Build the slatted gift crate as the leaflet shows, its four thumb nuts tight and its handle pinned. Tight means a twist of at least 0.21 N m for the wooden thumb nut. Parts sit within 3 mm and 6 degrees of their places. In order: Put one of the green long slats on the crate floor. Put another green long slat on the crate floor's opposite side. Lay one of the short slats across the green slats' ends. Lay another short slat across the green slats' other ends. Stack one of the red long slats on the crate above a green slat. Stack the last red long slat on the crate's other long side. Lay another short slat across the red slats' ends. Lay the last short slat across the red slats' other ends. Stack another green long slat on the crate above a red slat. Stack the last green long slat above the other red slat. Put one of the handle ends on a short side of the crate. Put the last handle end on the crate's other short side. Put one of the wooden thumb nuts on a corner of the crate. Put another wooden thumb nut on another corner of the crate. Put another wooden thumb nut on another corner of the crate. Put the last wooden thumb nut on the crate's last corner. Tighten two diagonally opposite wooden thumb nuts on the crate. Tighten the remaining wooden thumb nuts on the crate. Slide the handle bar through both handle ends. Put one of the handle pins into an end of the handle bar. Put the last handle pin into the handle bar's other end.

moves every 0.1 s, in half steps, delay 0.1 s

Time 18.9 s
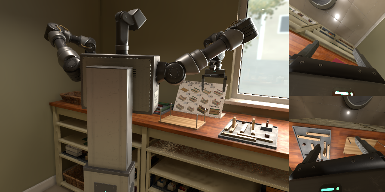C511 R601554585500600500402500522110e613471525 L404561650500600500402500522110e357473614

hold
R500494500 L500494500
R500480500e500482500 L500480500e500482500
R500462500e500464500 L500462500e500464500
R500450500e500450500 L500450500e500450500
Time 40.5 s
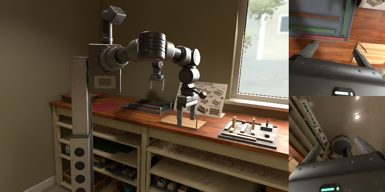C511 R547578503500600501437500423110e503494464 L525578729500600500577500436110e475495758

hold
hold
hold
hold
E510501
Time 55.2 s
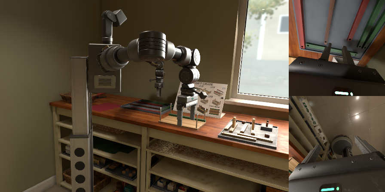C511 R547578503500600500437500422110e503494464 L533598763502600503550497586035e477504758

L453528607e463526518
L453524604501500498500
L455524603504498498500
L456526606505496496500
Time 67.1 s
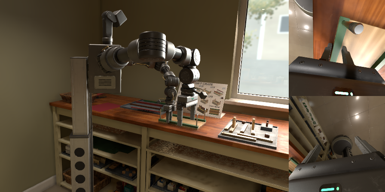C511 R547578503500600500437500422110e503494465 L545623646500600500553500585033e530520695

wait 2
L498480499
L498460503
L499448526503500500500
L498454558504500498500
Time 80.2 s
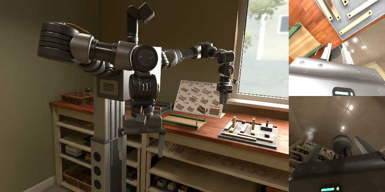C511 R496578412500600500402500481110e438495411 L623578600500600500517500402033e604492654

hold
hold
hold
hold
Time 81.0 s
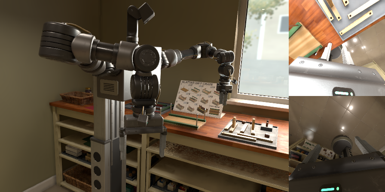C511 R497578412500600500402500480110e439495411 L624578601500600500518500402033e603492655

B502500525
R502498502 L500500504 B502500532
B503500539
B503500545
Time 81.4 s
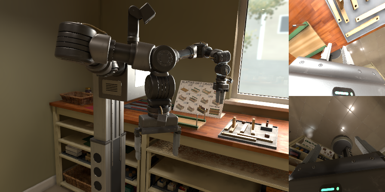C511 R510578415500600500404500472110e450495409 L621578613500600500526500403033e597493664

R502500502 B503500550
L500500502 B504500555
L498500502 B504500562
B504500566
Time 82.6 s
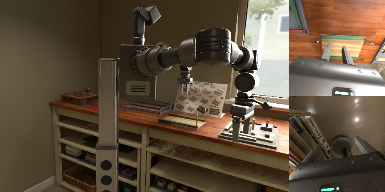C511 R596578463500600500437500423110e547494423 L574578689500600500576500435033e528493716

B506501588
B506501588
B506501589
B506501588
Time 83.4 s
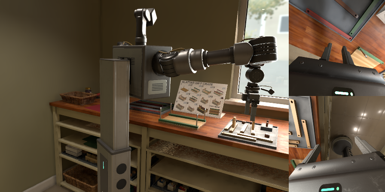C511 R635578536500600500482500402110e612494477 L506578722500600500598500480033e452493724

B505501573
B504501569
B504500565
R499500498 B504500560
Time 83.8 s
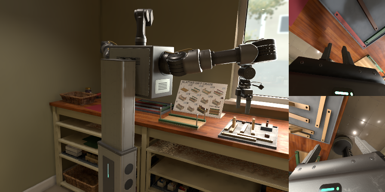C511 R640578569500600500503500400110e630494508 L475578726500600500600500501033e421493716

B504500554
B503500548
R502500498 L502498500 B503500542
B502500536
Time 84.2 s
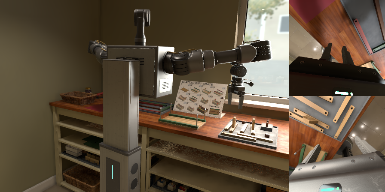C511 R639578594500600500518500402110e639494533 L452578724500600500599500516033e400493705

R500500496 B502500530
L502500498 B501500523
B501500515
R502500498 L504500500 B500500509
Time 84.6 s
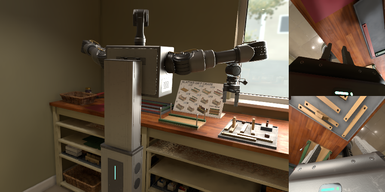C511 R637578607500600500525500403110e642495548 L441578722500600500597500524033e389493698

hold
R502500498
hold
hold
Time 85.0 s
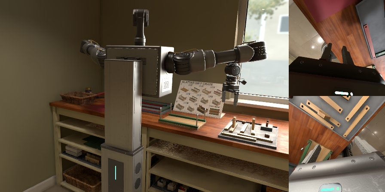C511 R637578608500600500527500404110e642495550 L440578721500600500597500525033e387493697

hold
E494500
E473501
E441502
E406504
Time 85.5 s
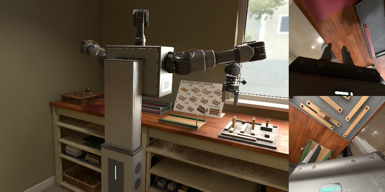C511 R637578608500600500526500404110e642495550 L440578721500600500597500525033e387493697

E378505
E362505
E359505
E371504
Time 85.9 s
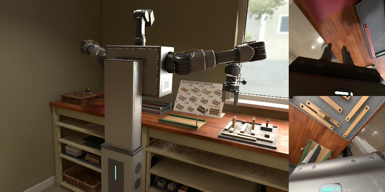C511 R637578608500600500526500404110e642495550 L440578721500600500597500525033e387493697

E397503
E433502
hold
hold
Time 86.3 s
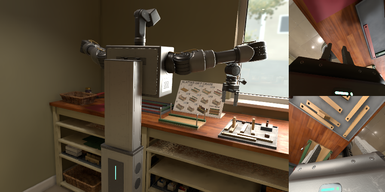C511 R637578608500600500526500404110e642495550 L440578721500600500597500525033e387493697

hold
hold
hold
hold
R516508505500492500460
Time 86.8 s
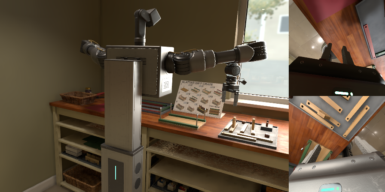C511 R637578608500600500526500404110e642495550 L440578721500600500597500525033e387493697

R535518513500482500460e500498514
R560532525500466500460e500500533
R579544537500456500500
R591550543501448498460
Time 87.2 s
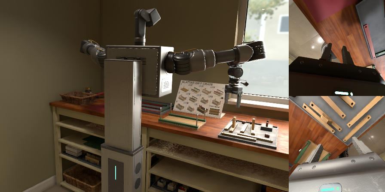C511 R644582611499600500541500409088e642494553 L440578721500600500597500525033e387492697

R598550544501446498460
R603550548501446498465
R602554549499448497500e492542590
R590552544499454497500e489550586
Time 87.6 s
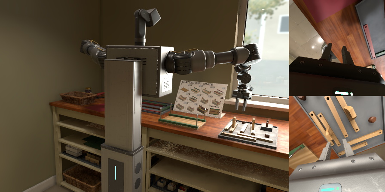C511 R663592620499600500570501429031e642498566 L440578721500600500597500525033e387493697

R574548534501462498500e488552573
R545538519501476498500e491540547
R518532505e497528519
R501518498e502516501
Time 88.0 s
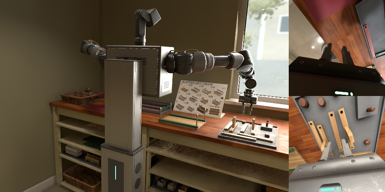C511 R675600626499600500584500445031e640507581 L440578721500600500597500525033e387493697

hold
hold
hold
hold
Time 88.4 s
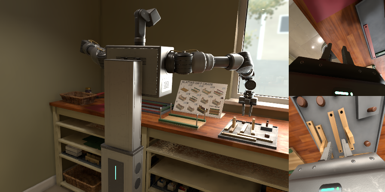C511 R675602626500600500584500446031e640509581 L440578721500600500597500525033e387493697

hold
R502512508500498500500
R504526517
R504546517
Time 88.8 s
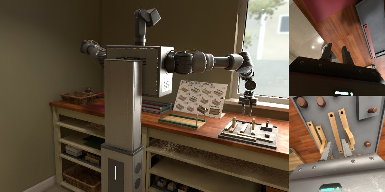C511 R676603626500600500584500446031e639510582 L440578721500600500597500525033e387493697

R504558512
R499566504
R496564502
R498556499
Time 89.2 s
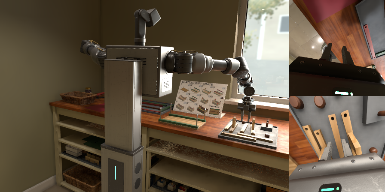C511 R676615629500600499585500447031e637517588 L440578721500600500597500525033e387493697

R499546497
R501536498
R501528498
hold
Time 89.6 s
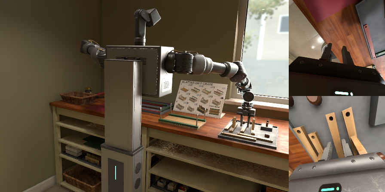C511 R676624629500600500585500447031e636524590 L440578721500600500597500525033e387493697

R499506497
R498500499
R498500499500500500469
hold
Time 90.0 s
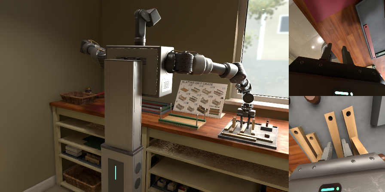C511 R676625628500600500585500447031e635526590 L440578721500600500597500525033e387493697

R500500500
hold
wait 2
R500478500
R499452502
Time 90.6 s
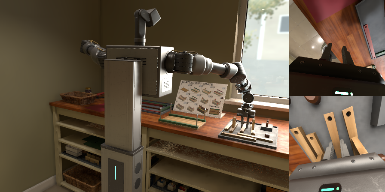C511 R676625628500600500585500447021e635526591 L440578721500600500597500525033e387493697

R493416503
R479398503
R461390505
R441398510
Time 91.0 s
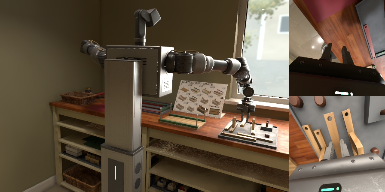C511 R675615629501600500585499447021e638516586 L440578721500600500597500525033e387493697

R424412515
R409426519
R398448522
R393466521e498470496
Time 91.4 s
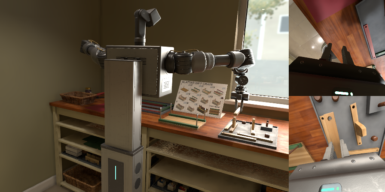C511 R661594632501600500585499447021e640504578 L440578721500600500597500525033e387493697

R397484519e495472508
R409494515e493476515
R411502512e494488517
R408502514e493496522
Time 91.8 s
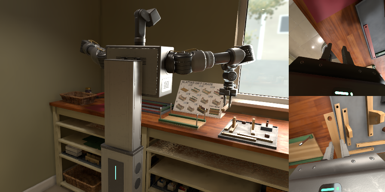C511 R644590635501600500585499447021e640499578 L440578721500600500597500525033e387492697

R398504517e491498528
R389504521
R383506522
R389506521
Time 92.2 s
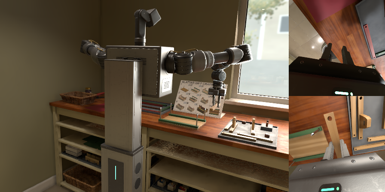C511 R626590638501600500585500447021e638498584 L440578721500600500597500525033e387493697

R409512515
R435516508
R467520503
R490520501
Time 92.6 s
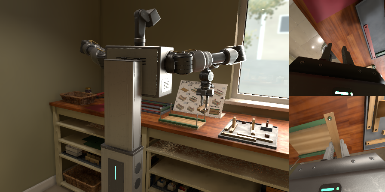C511 R605592641501600500585499447021e634500594 L439578721500600500597500525033e387493697

R500516500
R502508501
R500504500
hold
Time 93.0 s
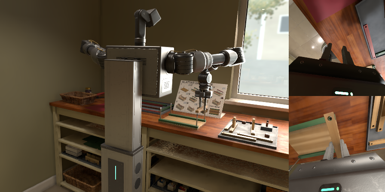C511 R603596642500600500585500447021e633502595 L440578721500600500597500525033e387493697

hold
hold
hold
R501510498
R499518497
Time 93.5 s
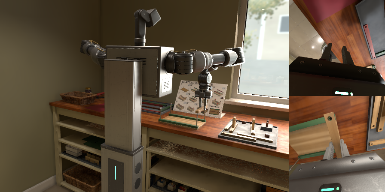C511 R603596642500600500585500447021e633502595 L440578721500600500597500525033e387493697

R499518497
hold
hold
hold
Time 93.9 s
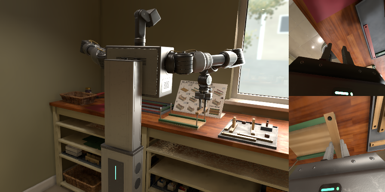C511 R603599641500600500585500447021e634504596 L440578721500600500597500525033e387493697

R500540500e497524508
R500582500e500548512
R501604498e496564514 Le502500501
R503590499e496560507
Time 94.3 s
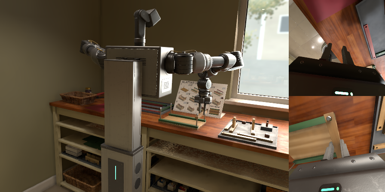C511 R603608641500600499585500447021e633509597 L439578721500600500597500525033e387493697

R501566498e495542508
R498538499
R498518499
hold
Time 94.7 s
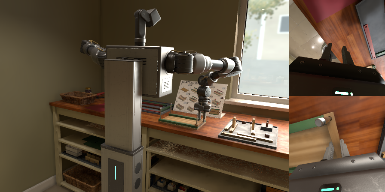C511 R603619641500600500585500447021e632517599 L440578721500600500597500525033e387493697

hold
hold
R498504499502500501515
R498500499500500500512
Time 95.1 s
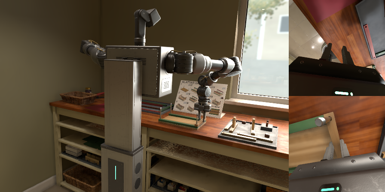C511 R603619641500600500585500447021e632517599 L440578721500600500597500525033e387493697

hold
R500498500500500500500
hold
hold
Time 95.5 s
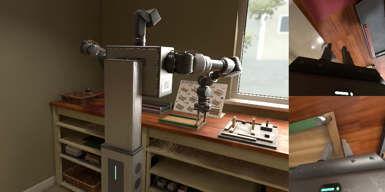C511 R603619641500600500585500447033e632517599 L440578721500600500597500525033e387493697

hold
hold
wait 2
R500482500
R501458498
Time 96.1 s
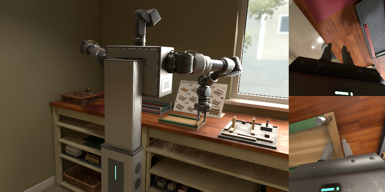C511 R603619641500600500585500447033e632517599 L440578721500600500597500525033e387493697

R506424499
R511404498500500500510
R525392497
R539394495501500503500
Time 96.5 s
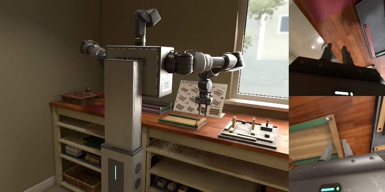C511 R605604641500600501585500447040e634509596 L440578721500600500597500525033e387493697

R561406487
R578422479501500503500e519448434
R592444476501500503500
R591464478
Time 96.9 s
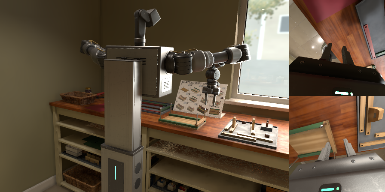C511 R617587638499600501585502447043e637498586 L440578721500600500597500525033e387493697

R577482481501500503500
R563494484
R569502483502500501500
R582508480502498501500
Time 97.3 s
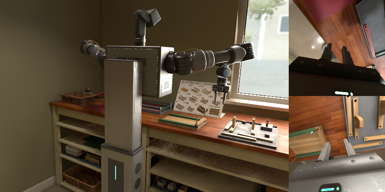C511 R632584635497600502585504447043e640496576 L440578721500600500597500525033e387493697

R597526475502498504500
R600546474504500505500
R591570478e504532501
R569584485e501538513
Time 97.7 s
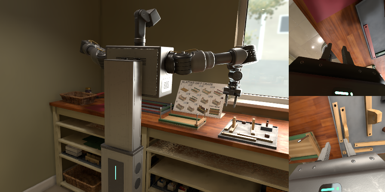C511 R650589630494600504585508448043e641500572 L440578721500600500597500525033e387493697

R542594491e500548519
R519594496
R507574500
R503550499
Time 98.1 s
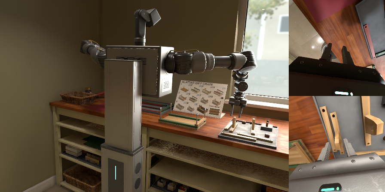C511 R658607629493600504585508448043e641508575 L440578721500600500597500525033e387493697

R500524500
hold
hold
R499500502
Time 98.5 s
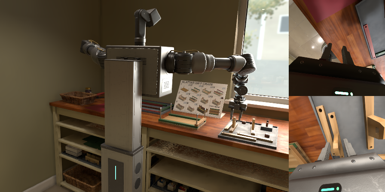C511 R658612628494600504585507448043e641512576 L440578721500600500597500525033e387493697

hold
hold
R499512497
R499524497
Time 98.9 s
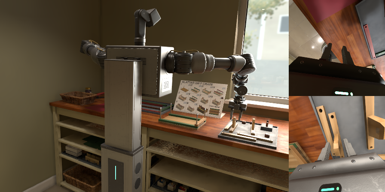C511 R658612629494600504585507448043e641512576 L440578721500600500597500525033e387493697

R498532499
R499532502
R499530502
R500524500
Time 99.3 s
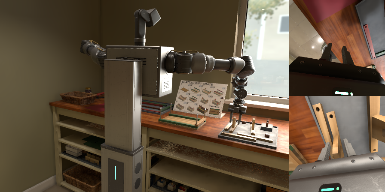C511 R658617628494600504585507448043e641515577 L440578721500600500597500525033e387493697

R500516500
hold
hold
R500500500500500500460
R500500500500500500460
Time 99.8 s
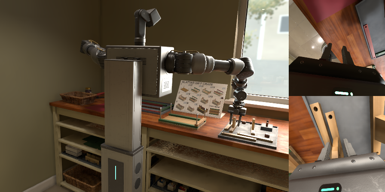C511 R658620629494600504585507448043e640518578 L440578721500600500597500525033e387493697

R500500500500500500460
R500500500500500500460
hold
hold
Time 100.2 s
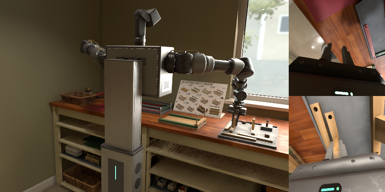C511 R658620629494600504585507448014e640518578 L440578721500600500597500525033e387493697

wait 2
R506492494
R513484487
R529486478
R539494473
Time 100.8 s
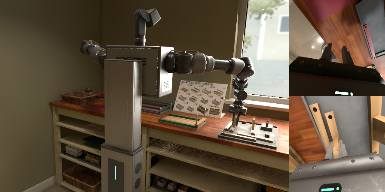C511 R659619628494600504585507448014e641517577 L440578721500600500597500525033e387493697

R541504474
R535506480
R519510489
R508508495
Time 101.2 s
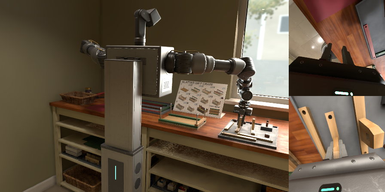C511 R665619624494600504585508448014e641517576 L440578721500600500597500525033e387493697

R501506498
hold
R500500500
hold
